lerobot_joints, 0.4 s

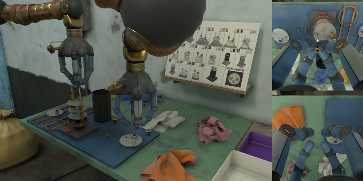R joints 76 61 -116 114 52 -81 2, 510 -326 170, 0 0 -100, 71 71 0, 30, tips 0 -25 179, 24 0 179, -1 25 179, -25 0 179. L joints 29 55 -97 110 55 -96 37, 519 -24 255, 0 0 -100, -71 71 0, 10, tips 0 14 180, 14 0 179, 0 -15 180, -16 0 179. Torso joints 621. Base. Camera -64 -776 540, 74 58 -33, 61 -79 0
{"right_j1.pos": 76.1, "right_j2.pos": 60.6, "right_j3.pos": -116.1, "right_j4.pos": 113.6, "right_j5.pos": 52.2, "right_j6.pos": -80.9, "right_j7.pos": 2.4, "right_grip.pos": 15, "right_thumb_x.pos": 0.0, "right_thumb_y.pos": -24.6, "right_thumb_z.pos": 178.6, "right_index_x.pos": 24.4, "right_index_y.pos": 0.1, "right_index_z.pos": 178.6, "right_middle_x.pos": -0.6, "right_middle_y.pos": 24.9, "right_middle_z.pos": 178.6, "right_ring_x.pos": -24.6, "right_ring_y.pos": -0.4, "right_ring_z.pos": 178.6, "left_j1.pos": 28.9, "left_j2.pos": 55.4, "left_j3.pos": -96.9, "left_j4.pos": 110.1, "left_j5.pos": 55.1, "left_j6.pos": -95.8, "left_j7.pos": 36.6, "left_grip.pos": 5, "left_thumb_x.pos": 0.0, "left_thumb_y.pos": 14.0, "left_thumb_z.pos": 179.5, "left_index_x.pos": 13.8, "left_index_y.pos": -0.4, "left_index_z.pos": 179.0, "left_middle_x.pos": -0.4, "left_middle_y.pos": -15.4, "left_middle_z.pos": 179.9, "left_ring_x.pos": -15.8, "left_ring_y.pos": -0.1, "left_ring_z.pos": 178.9, "t1.pos": 621.1, "forward.pos": 0.0, "left.pos": 0.0, "turn_left.pos": 0.0}

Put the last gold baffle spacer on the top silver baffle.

{"right_j1.pos": 76.1, "right_j2.pos": 60.6, "right_j3.pos": -116.0, "right_j4.pos": 113.6, "right_j5.pos": 52.2, "right_j6.pos": -80.9, "right_j7.pos": 2.4, "right_grip.pos": 15, "right_thumb_x.pos": 0.0, "right_thumb_y.pos": -24.6, "right_thumb_z.pos": 178.6, "right_index_x.pos": 24.5, "right_index_y.pos": 0.0, "right_index_z.pos": 178.6, "right_middle_x.pos": -0.6, "right_middle_y.pos": 25.7, "right_middle_z.pos": 178.2, "right_ring_x.pos": -24.7, "right_ring_y.pos": -0.4, "right_ring_z.pos": 178.6, "left_j1.pos": 29.1, "left_j2.pos": 55.0, "left_j3.pos": -97.4, "left_j4.pos": 109.6, "left_j5.pos": 54.5, "left_j6.pos": -95.2, "left_j7.pos": 36.2, "left_grip.pos": 0, "left_thumb_x.pos": 0.0, "left_thumb_y.pos": 6.6, "left_thumb_z.pos": 175.7, "left_index_x.pos": 5.8, "left_index_y.pos": 0.6, "left_index_z.pos": 174.0, "left_middle_x.pos": -0.4, "left_middle_y.pos": -3.4, "left_middle_z.pos": 172.9, "left_ring_x.pos": -6.5, "left_ring_y.pos": -0.2, "left_ring_z.pos": 174.1, "t1.pos": 621.1, "forward.pos": 0.0, "left.pos": 0.0, "turn_left.pos": 0.0}
